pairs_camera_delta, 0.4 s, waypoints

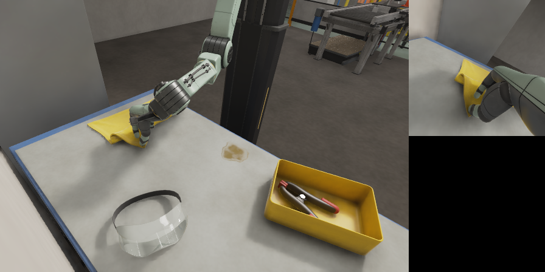R -219 5 766, -23 75 62, -58 -62 53, 10, tips 20 35 149, 21 76 150, 8 53 90, -13 48 80. Camera 525, 5 -77 -64

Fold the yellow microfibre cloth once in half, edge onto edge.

position x=+1 y=+4 z=+4 rotation rx=-4.5 ry=+1.2 rz=-3.1 grip=+29 thumb thumb_x=+0 thumb_y=-24 thumb_z=-1 index index_x=-1 index_y=+11 index_z=+0 middle middle_x=+0 middle_y=+0 middle_z=+0 ring ring_x=+0 ring_y=+0 ring_z=+0
